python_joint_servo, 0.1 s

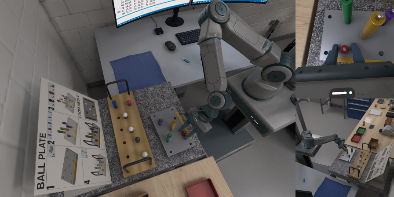R joints 54 64 79 133 63 -56 88, 551 56 940, 58 7 -81, 11 -99 -1, 32. Torso joints 550. Camera 793 221 1643, -20 -49 -85, -92 40 -2
arm.servo_j([0.936, 1.110, 1.375, 2.314, 1.099, -0.979, 1.534])
arm.gripper.move(0.032)
torso.move(0.550)

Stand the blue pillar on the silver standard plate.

arm.servo_j([0.955, 1.066, 1.417, 2.310, 1.168, -0.964, 1.505])
